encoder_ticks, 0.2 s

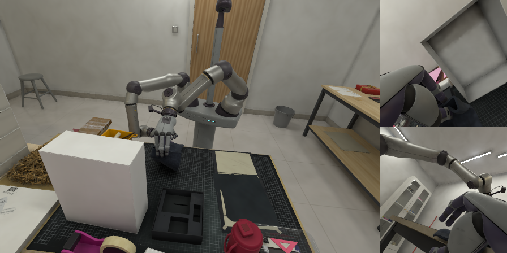R joints 26 76 91 74 89 -165, 409 -71 -15, 11 92 -36, 15 35 93, 52, tips 17 17 137, 26 86 138, 5 86 138, -15 86 134. L joints -22 59 78 -101 47 113, 755 44 167, 33 11 -94, -88 -33 -35, 0, tips 15 -39 137, 23 -54 138, 5 -55 138, -12 -52 134. Camera 1281 368 654, -81 -31 -50, -40 91 7
2341,2914,3081,2891,3065,168,52,17,17,137,26,86,138,5,86,138,-15,86,134,1798,2722,2933,904,2579,3333,0,15,-39,137,23,-54,138,5,-55,138,-12,-52,134

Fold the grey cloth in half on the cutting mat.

2345,2894,3092,2884,3056,172,52,17,17,137,26,86,138,5,86,138,-15,86,134,1797,2722,2934,904,2580,3333,0,21,-78,119,21,-31,127,5,-43,132,-12,-52,134
